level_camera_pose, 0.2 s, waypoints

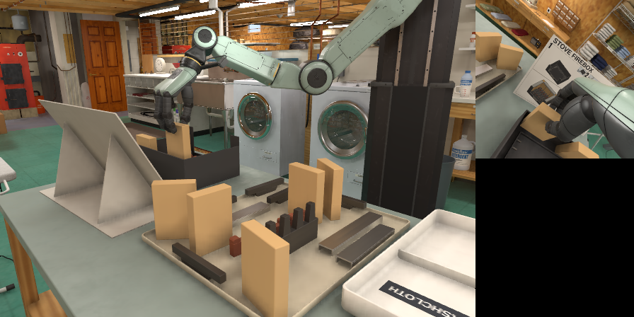R -176 186 976, -1 100 1, -72 0 -69, 19, tips 20 37 149, 31 75 150, 9 75 151, -14 52 68. Base. Camera 370, 0 28 96, 100 2 0
R456546494499600501428500431019t500500500i500500500m500500500r500500500 B500500500

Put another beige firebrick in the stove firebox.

R456551492499600501428500431004t504532487i497484494m498482492 B501500500
